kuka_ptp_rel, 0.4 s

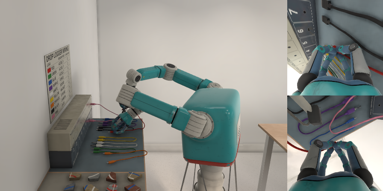R joints 111 34 -80 79 -89 83 -68, 565 -40 97, 31 2 -95, 70 -68 21, 4, tips 0 -11 121, 4 0 118, 0 7 118, -14 0 122. L joints 113 33 -102 103 -113 97 -1, 536 145 24, 58 50 -64, 11 -83 -55, 3, tips 0 11 118, 4 0 116, 0 -5 116, -13 0 120. Torso joints 277. Base. Camera -148 1346 650, 37 -88 -29, -92 -39 2

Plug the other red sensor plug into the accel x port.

R: PTP_REL {A1 1.45, A2 -2.30, A3 0.91, A4 -11.99, A5 1.58, A6 1.89, A7 -9.47}
R: GRIP(0.0)
L: PTP_REL {A1 2.06, A2 3.32, A3 0.92, A4 2.13, A5 -2.34, A6 -4.24, A7 -7.14}
L: GRIP(0.0)
L: SET_thumb({thumb_x 0.0, thumb_y 8.0, thumb_z 7.9})
L: SET_index({index_x 9.5, index_y 0.0, index_z 11.6})
L: SET_middle({middle_x 0.0, middle_y -8.8, middle_z 12.3})
L: SET_ring({ring_x -8.0, ring_y 0.0, ring_z 11.7})
